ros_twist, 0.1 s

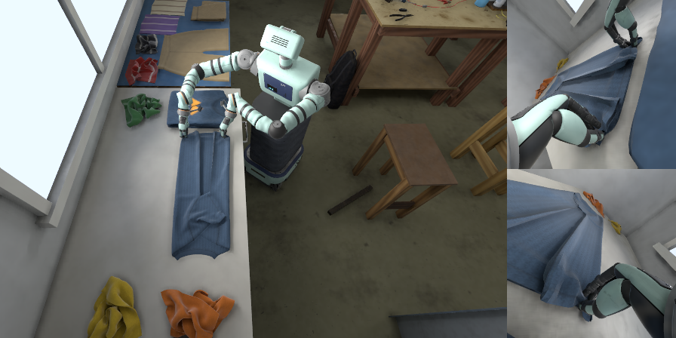R 622 -273 816, 3 1 -100, 91 41 4, 7, tips 12 28 105, 18 47 106, 4 48 106. L 487 -111 816, 4 1 -100, -98 -18 -4, 4, tips 13 -30 105, 18 -45 106, 3 -48 106. Base. Camera 1179 506 1932, -46 -27 -85, -58 81 6

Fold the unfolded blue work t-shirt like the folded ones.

right_twist: {linear: {x: 0.000, y: 0.000, z: 0.000}, angular: {x: 0.00, y: 0.00, z: 0.00}}
right_gripper: {position: 0.003}
right_thumb: {thumb_x: 0.000, thumb_y: 0.000, thumb_z: 0.000}
right_index: {index_x: 0.000, index_y: 0.000, index_z: 0.000}
right_middle: {middle_x: 0.000, middle_y: -0.010, middle_z: -0.008}
left_twist: {linear: {x: 0.000, y: 0.000, z: 0.000}, angular: {x: 0.00, y: 0.00, z: 0.00}}
left_gripper: {position: 0.000}
left_thumb: {thumb_x: 0.001, thumb_y: 0.011, thumb_z: 0.001}
left_index: {index_x: 0.002, index_y: 0.025, index_z: 0.000}
left_middle: {middle_x: -0.001, middle_y: -0.028, middle_z: -0.007}
cmd_vel: {linear: {x: 0.000, y: 0.000}, angular: {z: 0.00}}
